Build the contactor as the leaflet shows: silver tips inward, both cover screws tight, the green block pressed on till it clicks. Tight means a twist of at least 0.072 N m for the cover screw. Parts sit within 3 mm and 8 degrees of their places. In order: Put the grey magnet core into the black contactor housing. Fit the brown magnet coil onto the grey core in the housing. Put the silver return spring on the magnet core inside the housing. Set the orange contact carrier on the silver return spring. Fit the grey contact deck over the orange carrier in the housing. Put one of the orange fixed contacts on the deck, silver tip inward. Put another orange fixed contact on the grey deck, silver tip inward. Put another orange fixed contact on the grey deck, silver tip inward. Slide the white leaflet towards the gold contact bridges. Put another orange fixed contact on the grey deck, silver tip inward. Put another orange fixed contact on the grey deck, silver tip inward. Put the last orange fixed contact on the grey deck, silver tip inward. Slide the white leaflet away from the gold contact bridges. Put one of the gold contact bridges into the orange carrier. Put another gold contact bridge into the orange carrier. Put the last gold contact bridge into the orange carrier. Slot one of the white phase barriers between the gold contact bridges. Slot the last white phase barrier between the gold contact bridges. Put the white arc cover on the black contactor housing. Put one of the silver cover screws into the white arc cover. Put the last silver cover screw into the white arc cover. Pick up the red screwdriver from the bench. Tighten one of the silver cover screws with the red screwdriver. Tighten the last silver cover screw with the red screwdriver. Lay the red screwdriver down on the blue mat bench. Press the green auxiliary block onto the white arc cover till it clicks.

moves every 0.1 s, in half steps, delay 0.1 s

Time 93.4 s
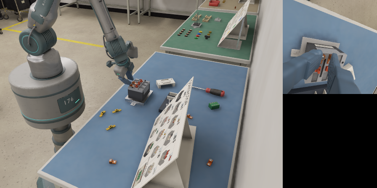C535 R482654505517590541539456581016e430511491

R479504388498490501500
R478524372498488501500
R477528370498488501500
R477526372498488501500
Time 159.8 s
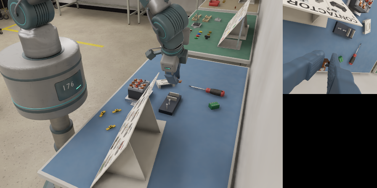C535 R527607430513590541527457586012e456486441

R467482575502426502500
R467488574502426500500
R468494570502426502500
R471498567500426502500
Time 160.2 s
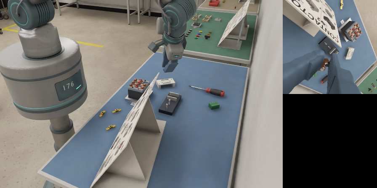C535 R520603445491590542481457588012e459485449

R472504566499426502500
R472510569501426503500
R470518567501426503500
R475524563501426501500
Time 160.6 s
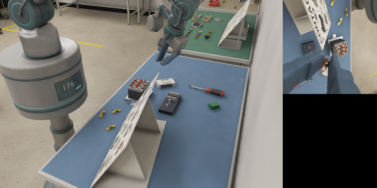C535 R515604459470590532440456567012e463486459

R476530562501428502500
R478534562500428500500
R480540560500428500500
R481546559500428500500
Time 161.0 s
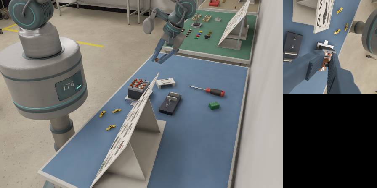C535 R511611471457589513415455528012e468489471

R482550558500428500500
R483552557498428500500
R485550559498428500500
R486552558500428500500
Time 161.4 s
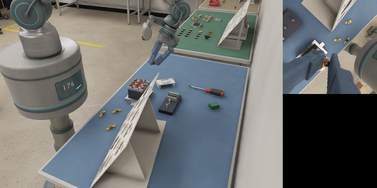C535 R508621483456589490413455482012e472493485

R486552559500428500500
R487552558500428500500
R488552557501426498500
R489556552501426498500
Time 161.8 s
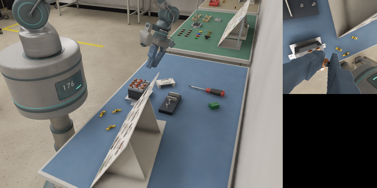C535 R506632495466589469433454442012e473499501

R490568543499440498500
R492590532499466498500
R495594521502486499500
R497580508
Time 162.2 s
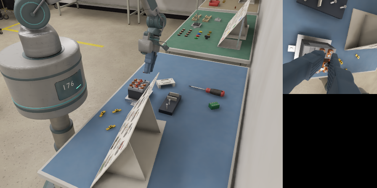C535 R504647504481588457462453420012e474507514

R496548502
R495520498
hold
R497496499
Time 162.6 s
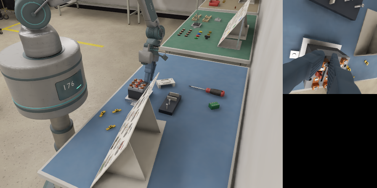C535 R504659505482589458464454419012e477516516

hold
hold
hold
hold
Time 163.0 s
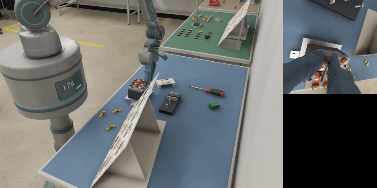C535 R504659505482589458463454419012e478516516

R497498497
hold
hold
R497496499
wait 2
R496502500499500498500
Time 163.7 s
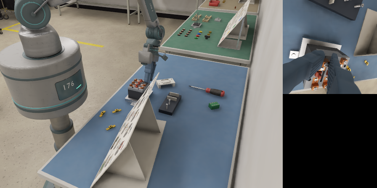C535 R504659505482589458463454419012e478516516

R496506502
R496510502
R498508501
R497504499
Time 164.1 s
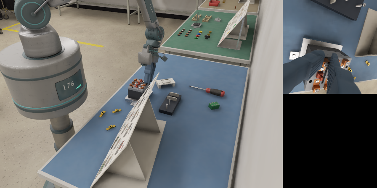C535 R504661505482589458463454419012e478517517

hold
hold
R496496500500500500514
R496492500500500500505
hold
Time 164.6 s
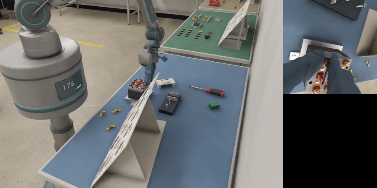C535 R504661505482589458463454419012e478517517

hold
hold
hold
hold
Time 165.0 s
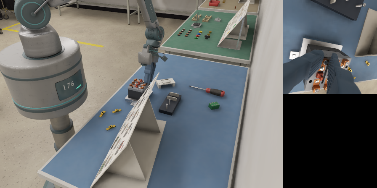C535 R504661505482589458463454419017e478517517

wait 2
R497490499
R497484499
R497486499
hold
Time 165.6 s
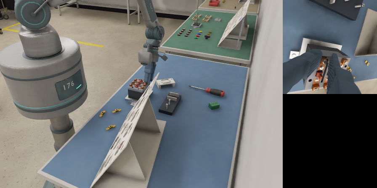C535 R504659505482589458463454419017e477516516

hold
hold
R500480504
R502464510
R504450514
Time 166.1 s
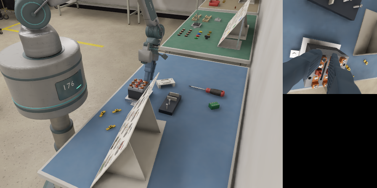C535 R504658506482589458463454419017e477515516

R502444514
R502428514
R505414515
R505394517
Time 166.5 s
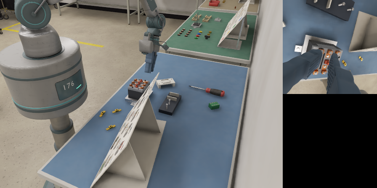C535 R505644509483589458463454419017e473507516

R506378519
R506368519
R507368510500502500500
R507380486502512499500
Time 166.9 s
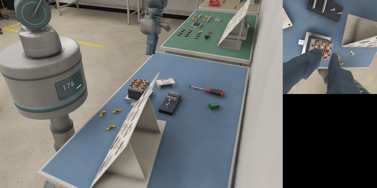C535 R507624512483589458463455419017e463493513

R510396454505526498500
R511428417511542495500
R512458389514554492500
R509478375512560490500
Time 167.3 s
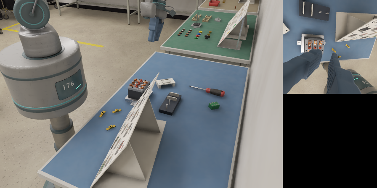C535 R510602502478592467445461426017e456481502

R511486375511560488500
R509492383511560486500
R507500391510562485500
R500514417507566481500
